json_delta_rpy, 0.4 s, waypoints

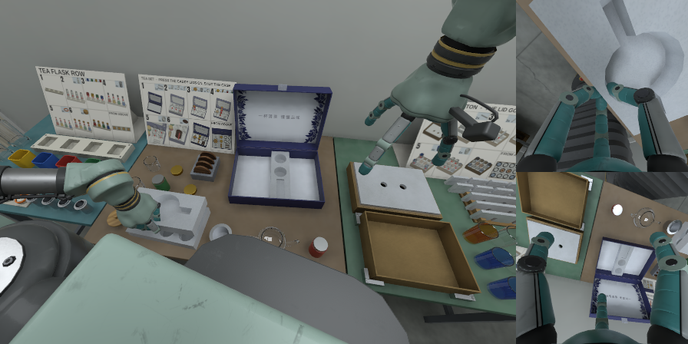R 441 -104 411, 0 0 -100, 0 100 0, 142, tips 0 -82 147, 71 41 147, -71 41 147. L 204 414 103, 0 0 -100, 98 17 0, 5, tips 0 16 147, 4 -5 146, -7 -5 144. Base. Head 22 52. Camera 94 30 690, 56 23 -79, 37 -93 0

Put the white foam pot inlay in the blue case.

{"right": {"position": {"x": -0.5, "y": -0.1, "z": 0.2}}, "left": {"position": {"x": 35.4, "y": -16.1, "z": 35.2}, "rotation": {"roll": 0.8, "pitch": -3.7, "yaw": 7.6}, "grip": 0.02, "thumb": {"thumb_x": 0.0, "thumb_y": -18.6, "thumb_z": -9.4}, "index": {"index_x": -13.0, "index_y": 16.0, "index_z": -12.0}, "middle": {"middle_x": 15.6, "middle_y": 10.5, "middle_z": -11.0}}, "base": {"forward": -0.1, "left": 0.1, "turn_left": 0.0}, "head": {"pan": 0.1, "tilt": 0.0}}
